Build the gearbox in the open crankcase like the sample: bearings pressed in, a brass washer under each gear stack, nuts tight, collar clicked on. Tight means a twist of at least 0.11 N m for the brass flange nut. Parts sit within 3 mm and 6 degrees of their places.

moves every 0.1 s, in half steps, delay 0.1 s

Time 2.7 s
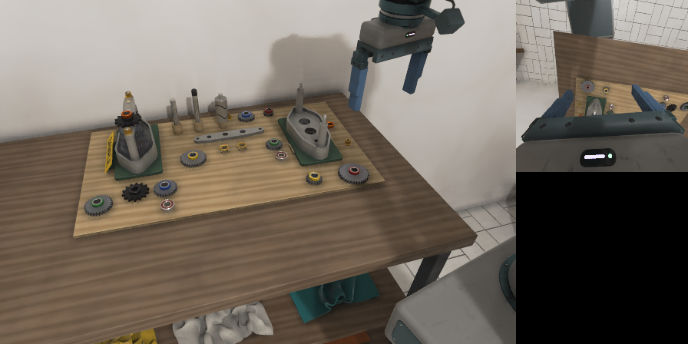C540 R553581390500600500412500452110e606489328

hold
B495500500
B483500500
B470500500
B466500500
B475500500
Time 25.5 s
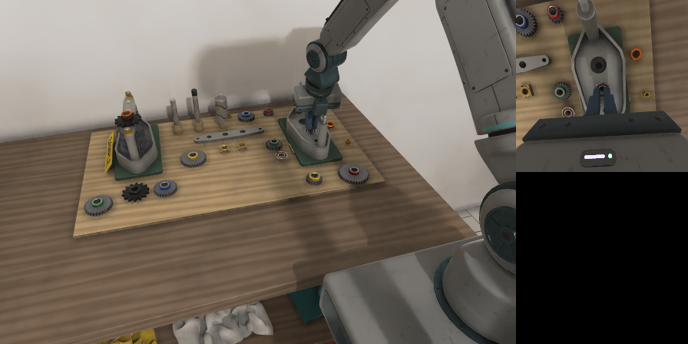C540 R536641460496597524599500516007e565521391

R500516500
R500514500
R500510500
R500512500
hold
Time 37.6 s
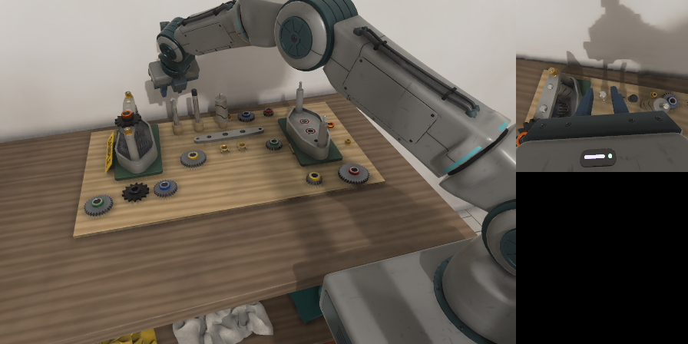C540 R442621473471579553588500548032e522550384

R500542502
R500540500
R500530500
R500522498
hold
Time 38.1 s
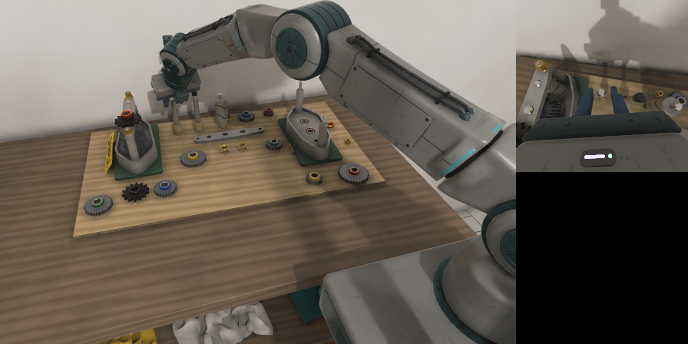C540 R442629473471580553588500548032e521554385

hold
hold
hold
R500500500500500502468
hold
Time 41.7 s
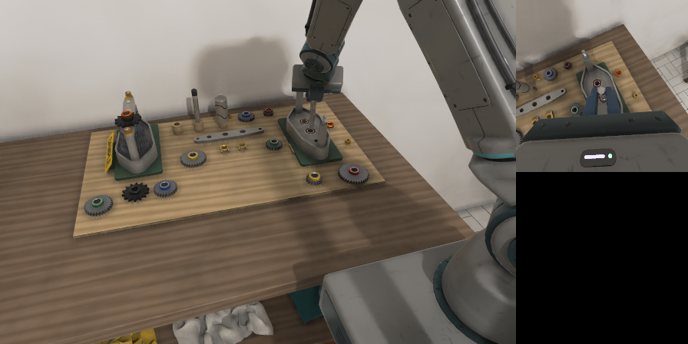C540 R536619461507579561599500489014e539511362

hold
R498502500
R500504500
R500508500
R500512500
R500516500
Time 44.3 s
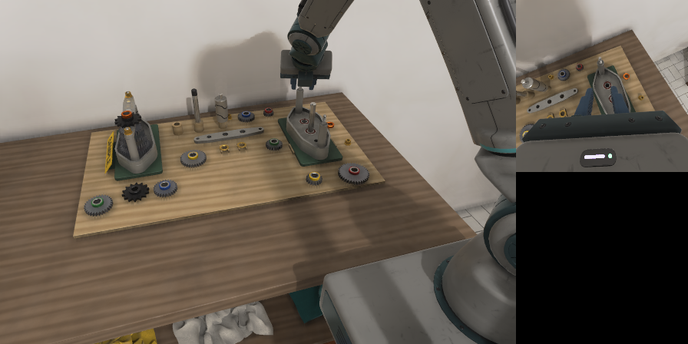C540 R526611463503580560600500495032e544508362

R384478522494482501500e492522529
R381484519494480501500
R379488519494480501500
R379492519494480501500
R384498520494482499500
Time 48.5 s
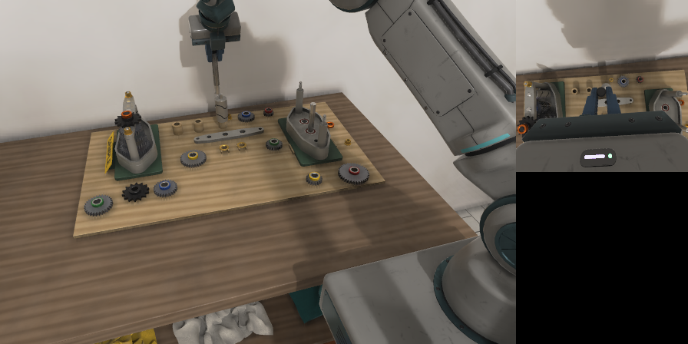C540 R478597476489587548597500523014e541523381

R615492496500516500500
R615502496500516500500
R612512494498516500500
R612520494498514498500
R609532497500514498500
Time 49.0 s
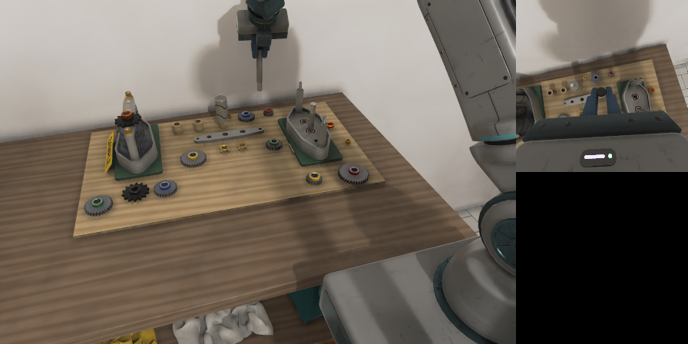C540 R507597474495587549600501510014e554512376

R605542498500514500500
R594556497500512500500
R582566497500512500500e501504508
R554570498
R526560498
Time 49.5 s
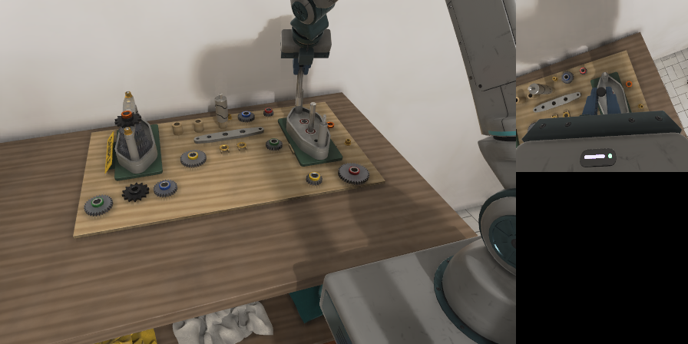C540 R529609473500587549600500500014e558510376

R510534499500502498500
hold
hold
hold
R500502500
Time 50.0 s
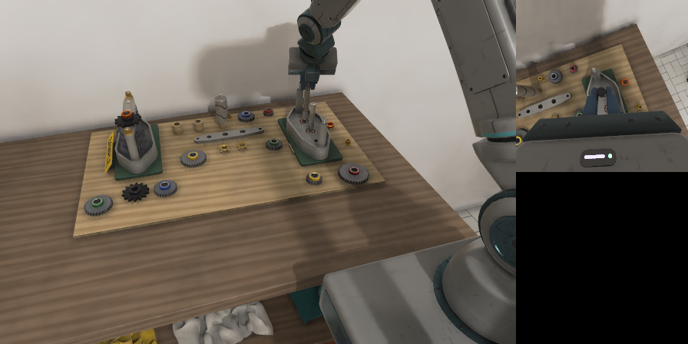C540 R533617473501587549600500498014e556513378

R500506500
R500510500
R500512500
R500516498
R500518498
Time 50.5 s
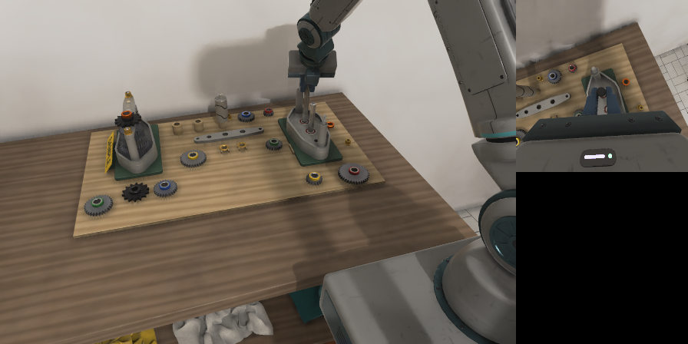C540 R533620473501587549600500498014e555514379

R500522500
R500524500
R500520500
R502514500
R502506500
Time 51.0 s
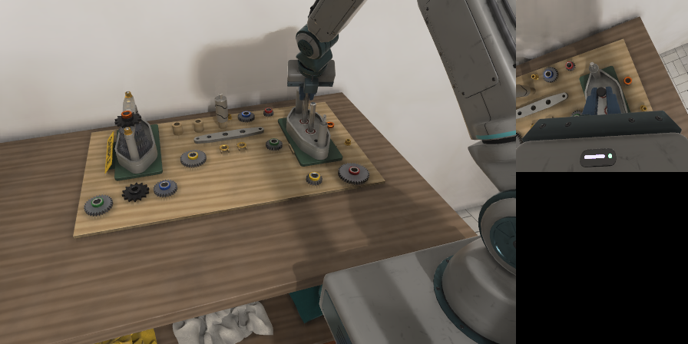C540 R533626473501587549600500498014e552517381

hold
hold
R500502500500500500500
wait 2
R500502500500500500523
hold
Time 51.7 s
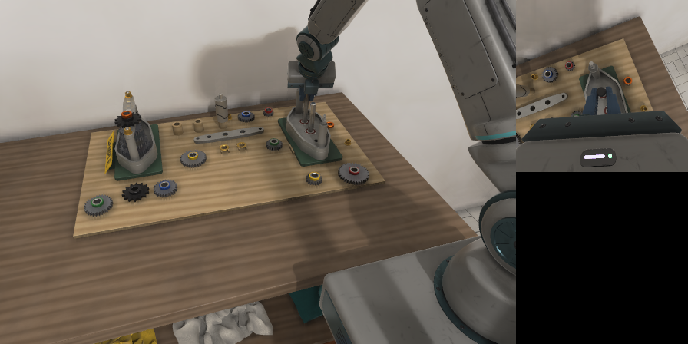C540 R533626473501587550600500498014e552517381

hold
hold
R500494500
R500466500
R498436500
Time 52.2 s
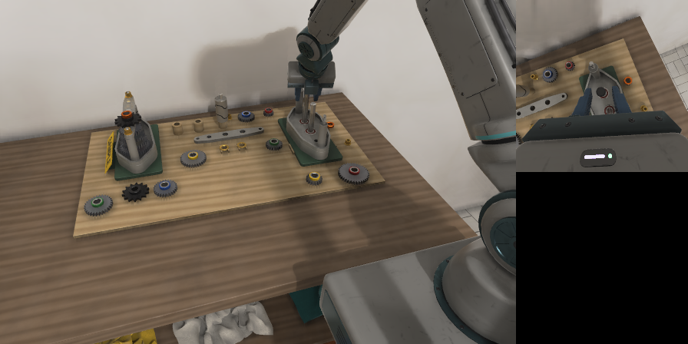C540 R533624473501587549600500498037e553516380

R487426496498498500500
R470440488494496501500
R440468478490494499500
R415494467488492500500
R398520462486492500500e458522504
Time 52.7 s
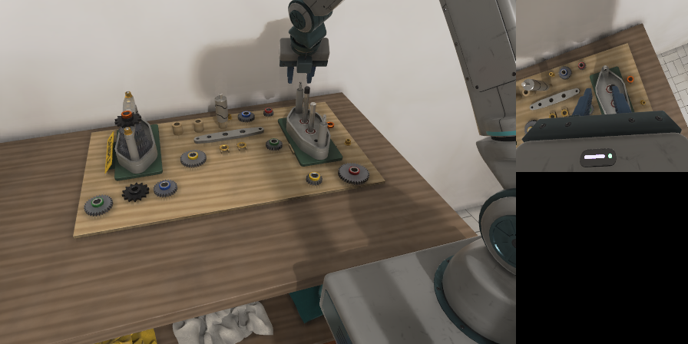C540 R522612469499590545600500502037e556512377

R395536460486492500500
R395548460484490498500
R400556461486490498500
R402564463486490500500
R406568465486492500500
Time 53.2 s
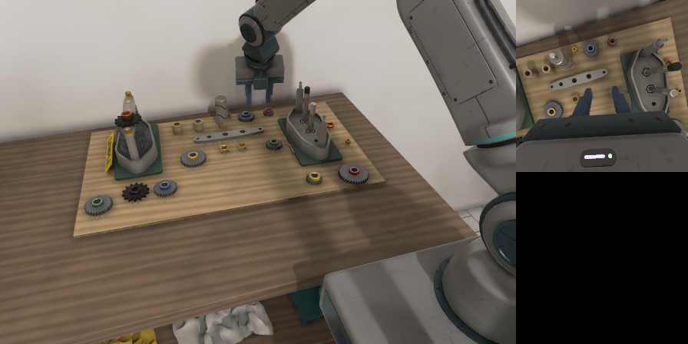C540 R496624460497595532600500510037e543522381

R411574468488492500500
R419578471490492499500
R440574478492494499500
R464560487494496499500
R483536494
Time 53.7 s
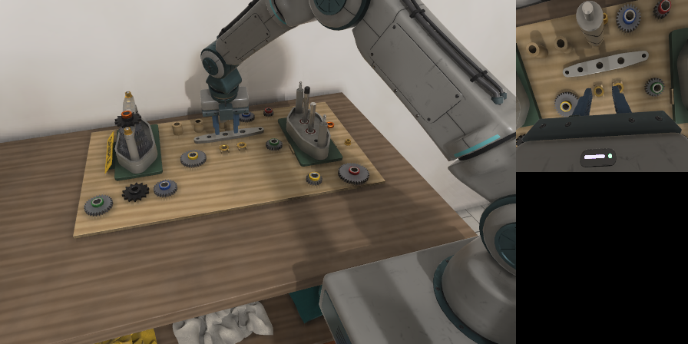C540 R478643453497597524599500515037e532538387

hold
hold
R502500500
hold
hold
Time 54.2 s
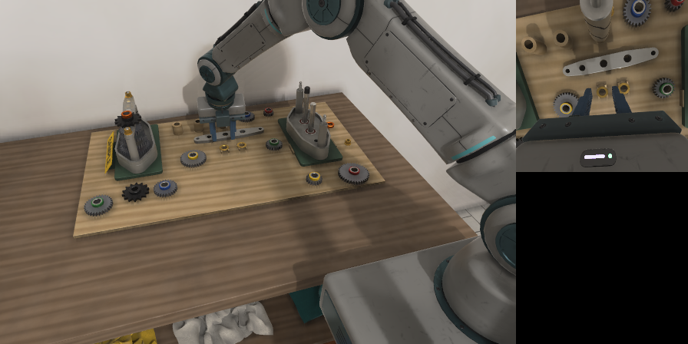C540 R477644453497597523599500516037e532539387

R500510500
R500520498
R500526500
R500524500
R500518500
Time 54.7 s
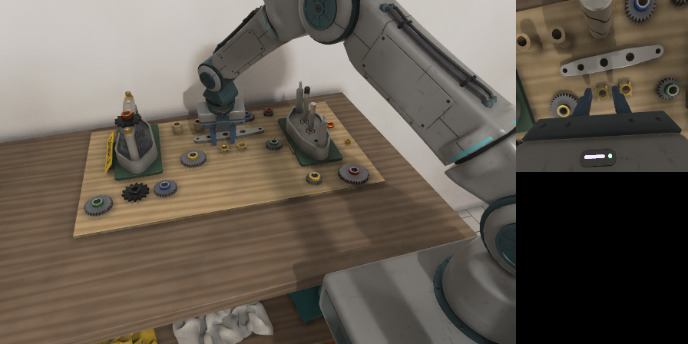C540 R477649453497597523599500516037e531542388

R500514500
hold
hold
hold
R502500500500500500463
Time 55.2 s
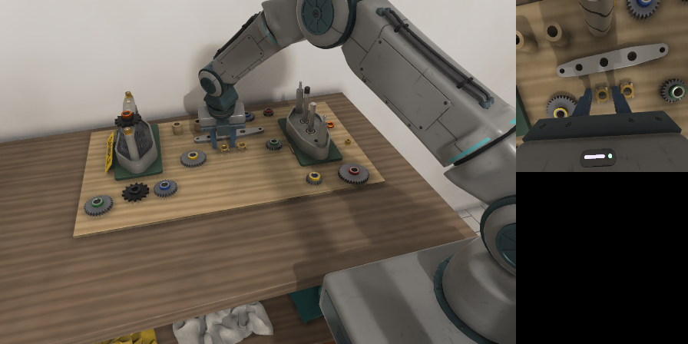C540 R477651453497597523599500516037e530543388

hold
hold
hold
R500496500
R504474499
R512448502e514464486
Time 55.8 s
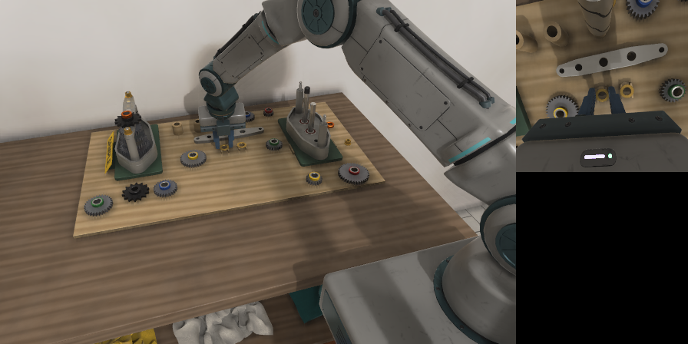C540 R477649453497597523599500516024e531542388

R535430505
R556426508
R575432514
R583438515
R589444514
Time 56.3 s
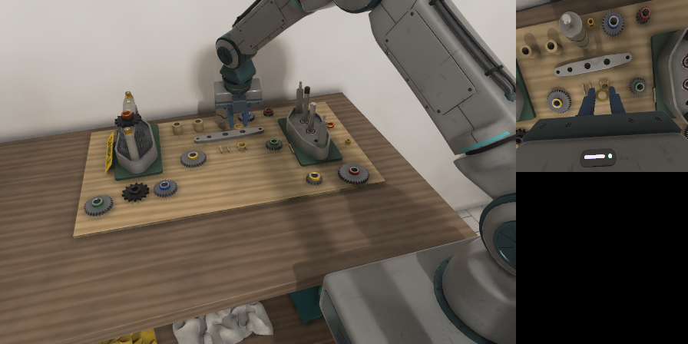C540 R492632455496597524599500516024e542527385

R591448516
R595454515
R595458515
R597464517
R597468517e555468490
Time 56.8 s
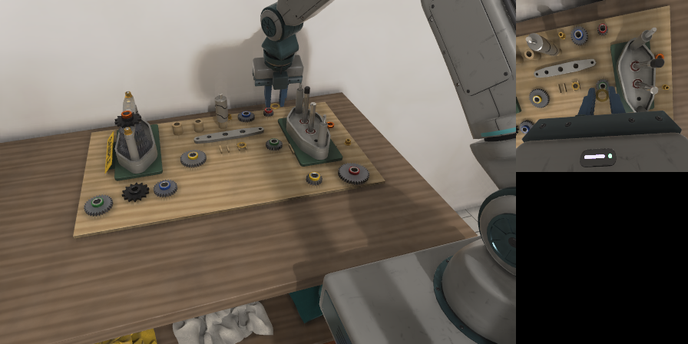C540 R516620459496597524599500516024e558516383

R595478517e550476493
R587488516
R566506513
R542518508
R519516503
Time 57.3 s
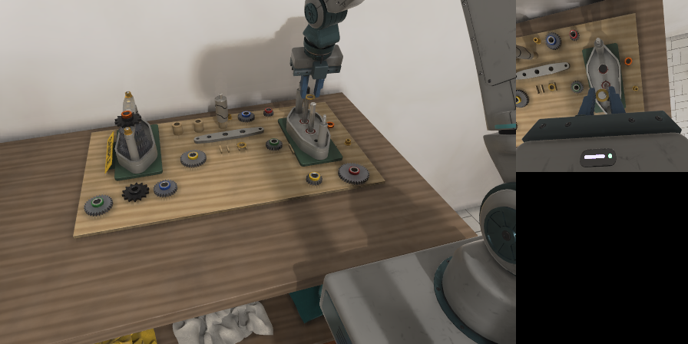C540 R535619462496597523599500516024e568512383

hold
hold
hold
R500504500
R500506502
R500510502
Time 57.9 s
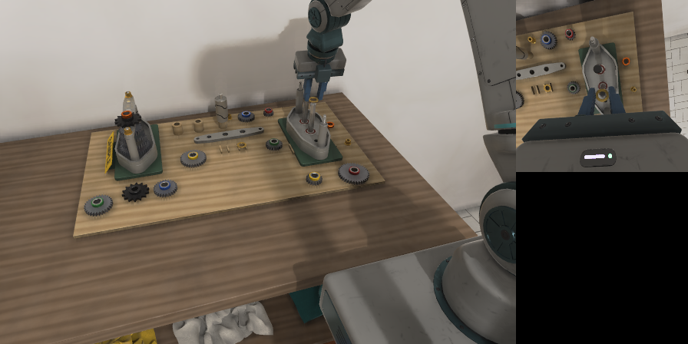C540 R535621463497597523599500516024e568513384

R500512502
R500518500
R500520500
R500526500
R500532500
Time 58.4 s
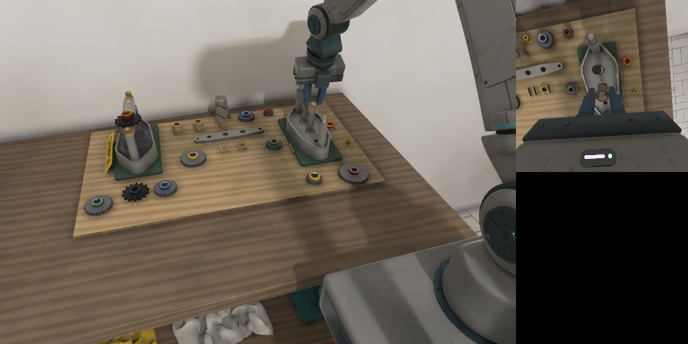C540 R535625463497597523599500516025e568515386

R500544498
R500552500
R500554500
R500552500
R500542500
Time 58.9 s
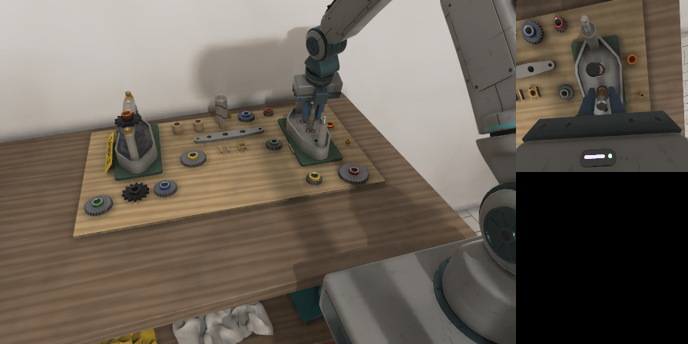C540 R535638463497597523599500516025e565520391

R500532500
R500520500
R502514500
R502508500
hold
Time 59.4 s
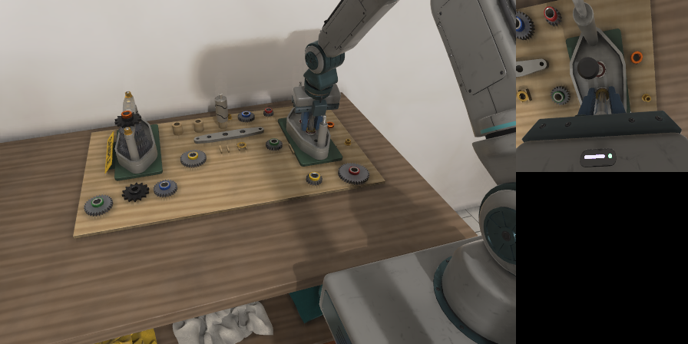C540 R535643463497597523599500516025e564523393

hold
hold
R500498500500500500514
R500498500500500500512
R500500500
hold
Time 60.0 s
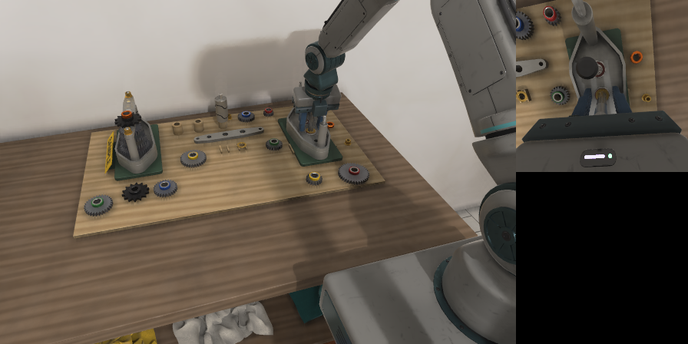C540 R535643463497597523599500516037e564523393

R500484500
R500454500
R500424500e512460468
R500406500e515456460
R496406499e515458462
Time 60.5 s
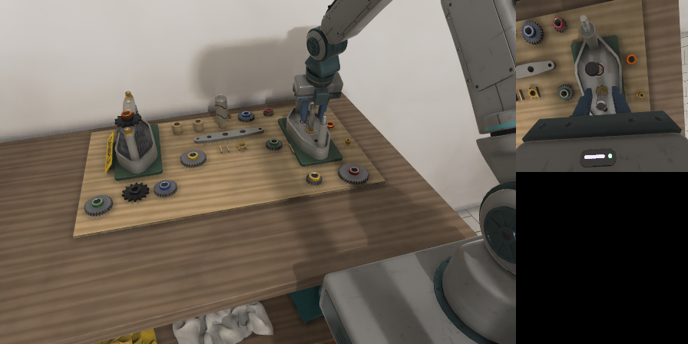C540 R535630463497597524599500516037e566517387

R496418499500500500500e513466466
R480442499502500502500
R455472494506500501500
R428498490512500502500
R411518486516500502500
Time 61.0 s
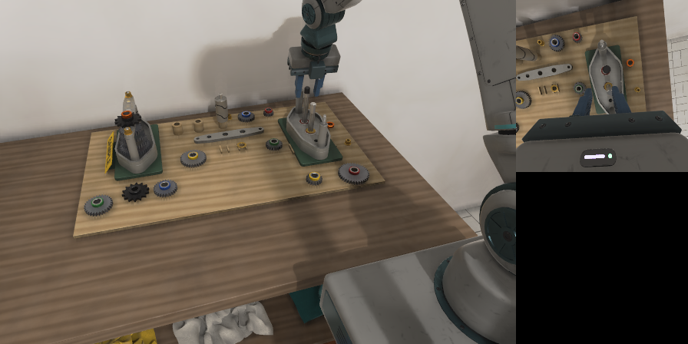C540 R529617462496596527599500516037e567512382

R405532485516500502500
R405542485516500502500
R407548485517500504500
R409554484517500504500
R413558486515500504500
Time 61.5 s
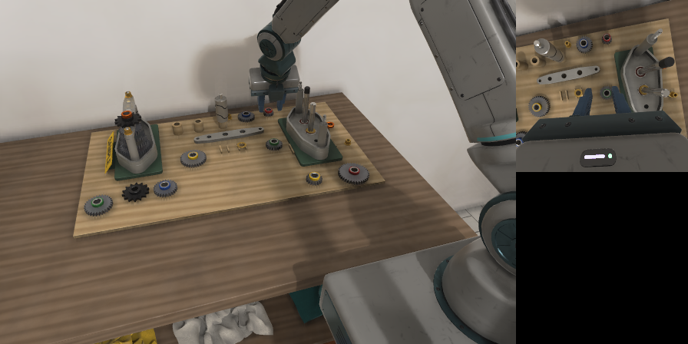C540 R503628458493591541599500515037e544518378

R419564487514500502500
R436564489512500502500
R456560492508500501500
R479542497
R494520501
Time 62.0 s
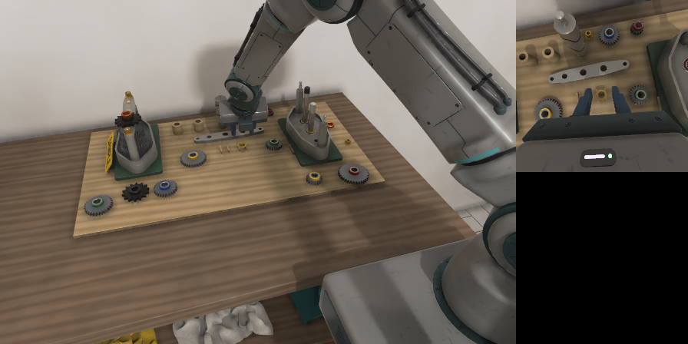C540 R489643456493587548599500515037e527530374

hold
hold
hold
R500510500
R500522498
R500528498
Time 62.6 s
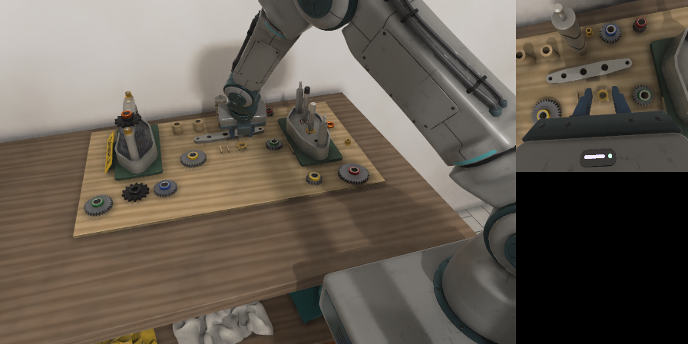C540 R489645456492587549599500515037e526532375

R502526500
R502520500
R500514500
hold
R500502500
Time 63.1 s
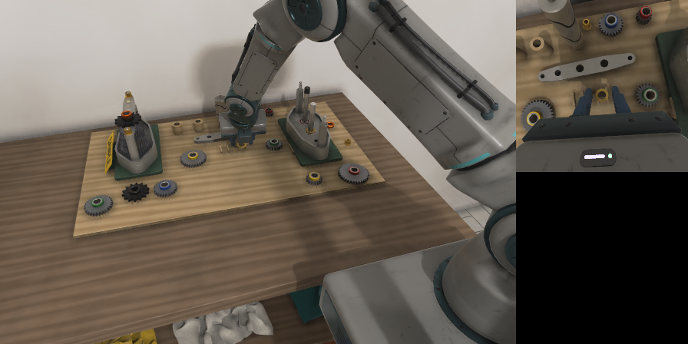C540 R489650456492587549599500515037e524535375

hold
hold
R500500500500500500463
hold
hold
hold
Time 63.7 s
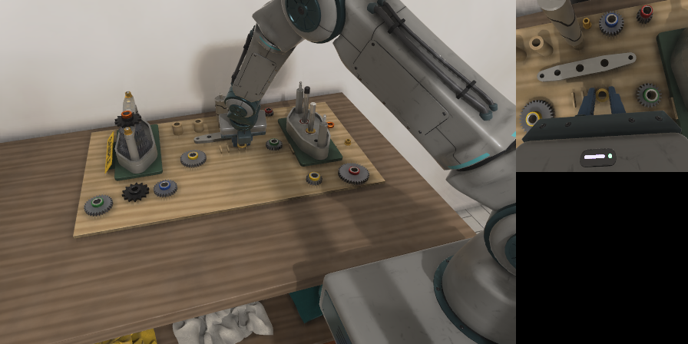C540 R489650456492587549599500515025e524535375

R504484501500502500500e499490490
R508454503500506500500e510472484
R521430507500516500500e520460481
R538426515500528500500e522460483
R547434520500536500500e516468484
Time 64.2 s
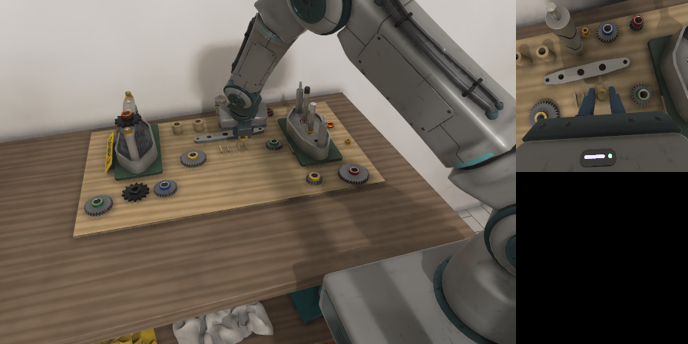C540 R492641457496587549600500508025e526528372

R551442521500540500500
R551448521500540500500
R552454523500540498500
R552458523500540498500
R551462521500540500500
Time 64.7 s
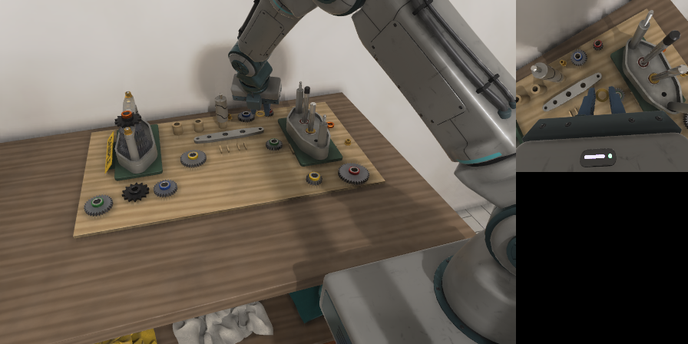C540 R505627462513587547597500474025e529524370

R551462521502540500500
R553464521500540500500
R551466521500540498500
R551468521500540500500
R551472519500540500500
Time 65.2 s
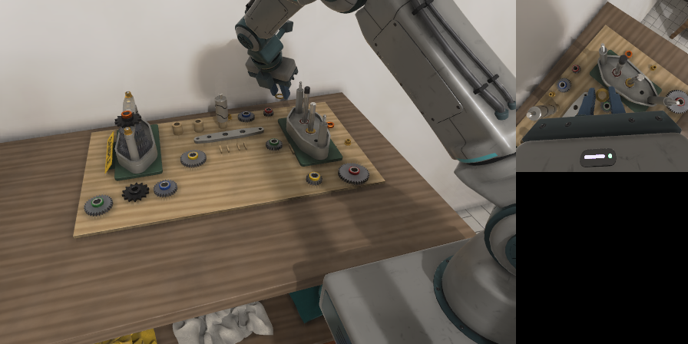C540 R518618467529587540581500442025e530525372

R551474521500540500500
R551478521500540498500
R551482519500540498500
R543494516500534500500
R534508513500526500500
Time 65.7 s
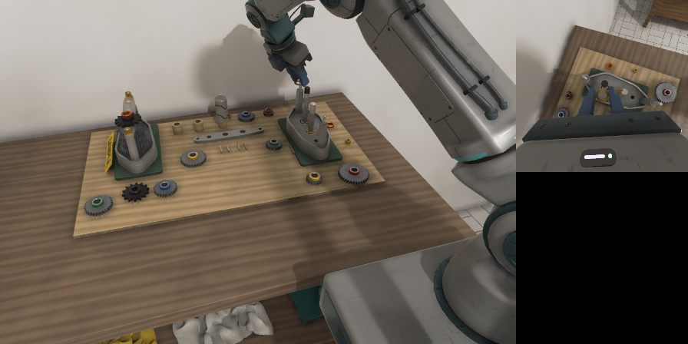C540 R531612472541587528556500417025e532529379

R521516507500516500500
R508510503
hold
hold
R500504500
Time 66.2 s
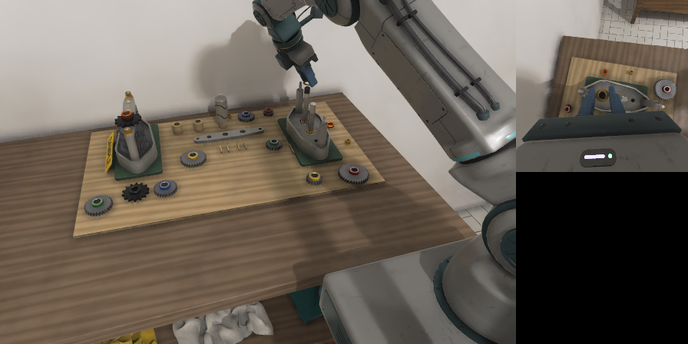C540 R534614473543587524548500412025e532531381

R500506500
R500510500
R500512500
R500516500e490510501
R500518500
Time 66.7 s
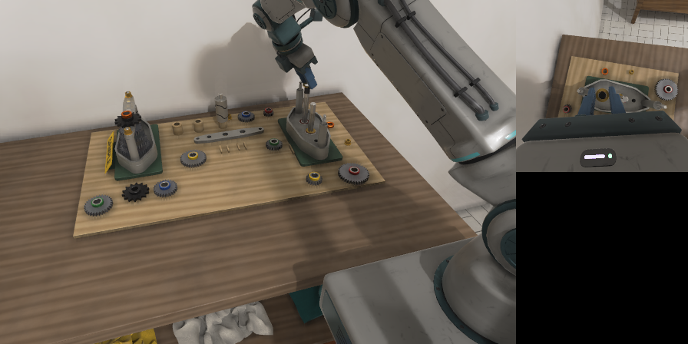C540 R534616473543587524548500412025e531532381

R500524500
R500530500
R502540500
R500546500
R500556502
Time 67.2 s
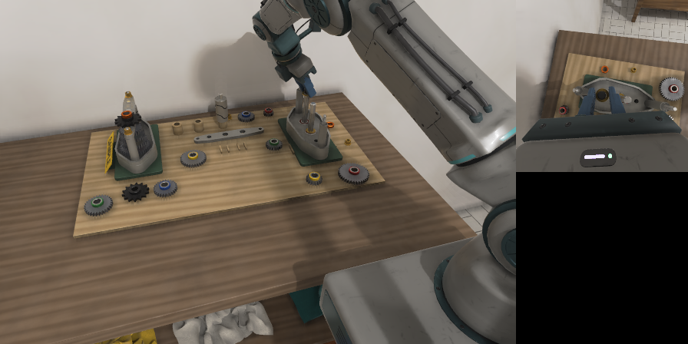C540 R534624473544587524548500412025e529536383

R500562500
R500560500
R500550500
R500538500
R500530500
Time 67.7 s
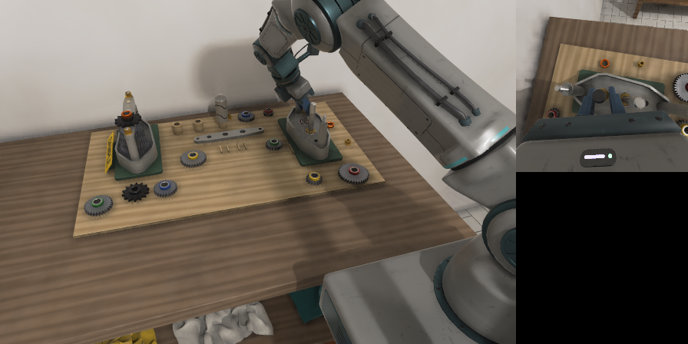C540 R534638473544587524548500412025e527543386

R500522500
R502514500
R500506500
hold
R500500500
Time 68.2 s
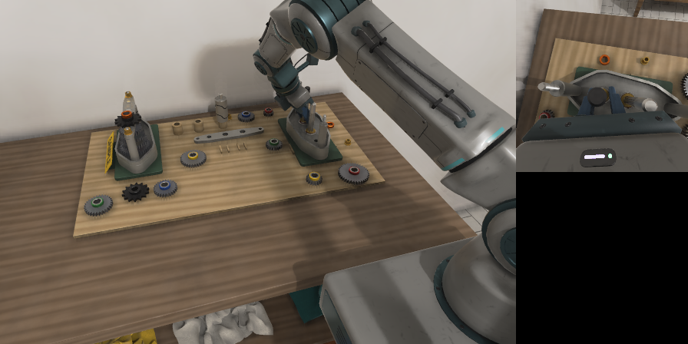C540 R534642473543587524548500412025e527545387

hold
R502498500500500500514
R500500500500500500505
R500500500
hold
R500494500
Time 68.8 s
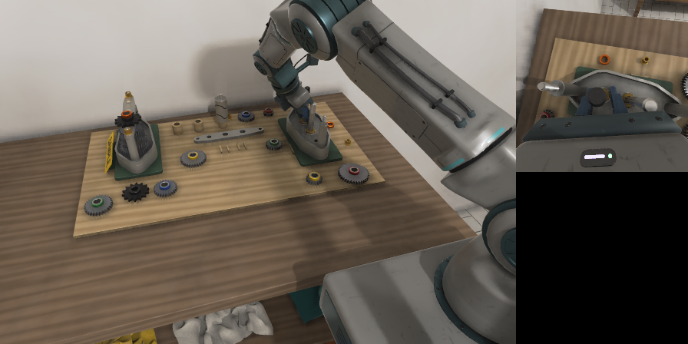C540 R534643473543587524548500412030e527545387

R500468500
R500436500e506468483
R500406500
R500394498
R500396500
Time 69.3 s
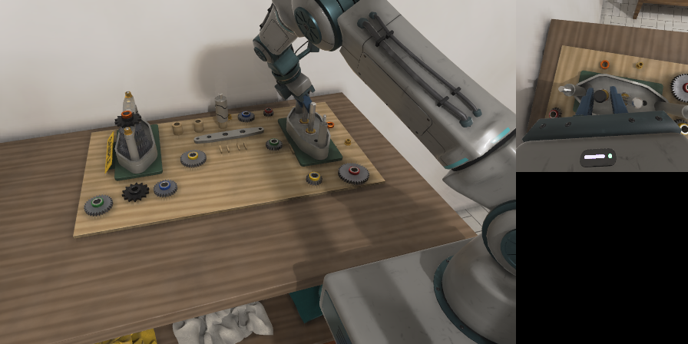C540 R534631473543587524548500412030e528540384

R503410495
R512436482
R523462462
R538490436
R549510418e508444440
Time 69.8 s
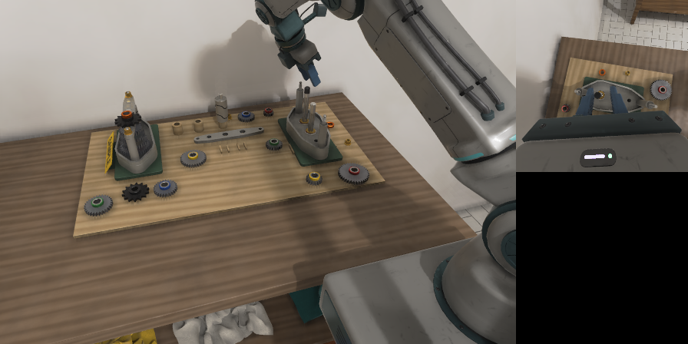C540 R537611468543587524548500412030e534524375

R552526408e506450441
R552534410e507458447
R552542412e506466457
R551548414e503476461
R547554417e496486470
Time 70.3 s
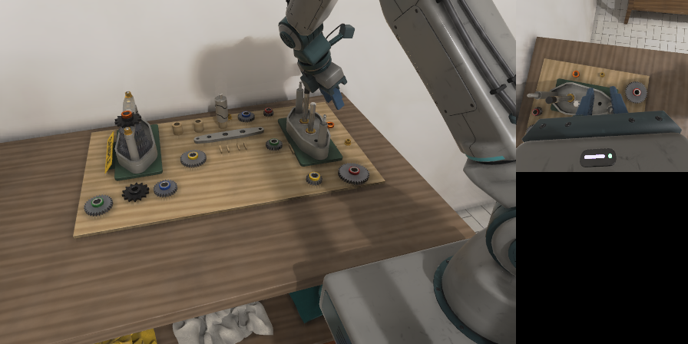C540 R550619446543587524548500413030e535514362

R544562421e487498478
R539572430
R534580441
R523576460
R513564478
